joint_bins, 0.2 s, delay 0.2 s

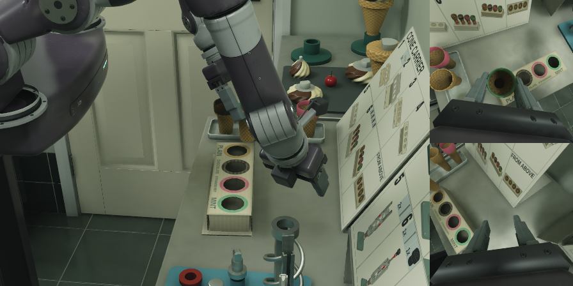R joints 4 59 -2 101 82 32 40, 543 -103 143, 27 50 -82, 88 -48 -1, 52. L joints 14 0 83 83 111 26 24, 423 181 134, 47 -31 -83, -56 -83 -1, 55. Torso joints 827. Base. Camera 491 -1043 777, -10 85 -51, 99 10 -3

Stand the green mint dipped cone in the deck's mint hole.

128 128 128 128 128 128 128 142 100 134 124 124 127 126 133 143 128 128 128 128
